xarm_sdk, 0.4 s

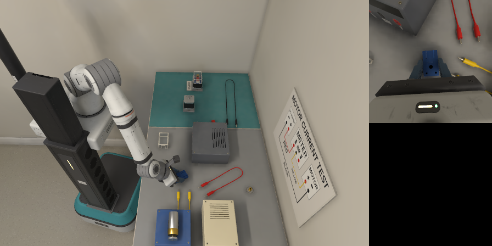R -146 -526 17, 41 -42 -81, -72 -70 0, 39. Base. Camera -666 -679 1045, 62 16 -77, 26 -97 1
arm.set_servo_cartesian([-146.1, -525.7, 17.5, -179.9, -35.9, -45.9])
arm.set_gripper_position(302)
base.move(0.0, 0.0, 0.0)

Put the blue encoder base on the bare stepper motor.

arm.set_servo_cartesian([-132.4, -519.0, 34.8, -178.2, -34.7, -50.9])
arm.set_gripper_position(0)
base.move(-0.2, 0.0, 0.0)
